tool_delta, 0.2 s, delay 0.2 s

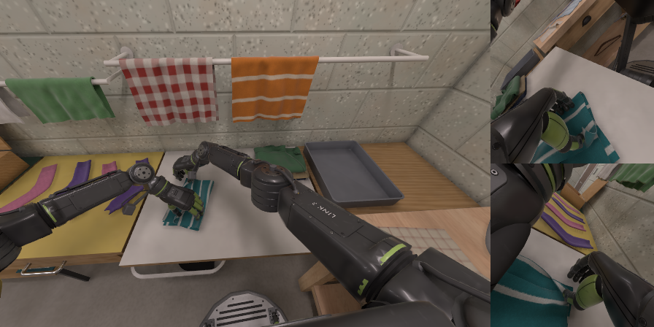R -263 558 461, -17 98 5, -96 -17 23, 23, tips 15 28 124, 21 66 125, 4 66 125, -12 66 121, -27 67 110. L -212 570 297, 2 100 0, -99 2 15, 57, tips 15 -13 124, 21 -84 125, 4 -85 125, -12 -83 122, -28 -86 110. Base. Head -8 45. Camera 587, 0 71 71, 100 0 0

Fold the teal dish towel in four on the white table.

R500500500500500500501t499500500i500500500m500501500r500500500 L500509504502501500534t501524498i501486498m501489499r500492500l500493498 B500500500 E499500
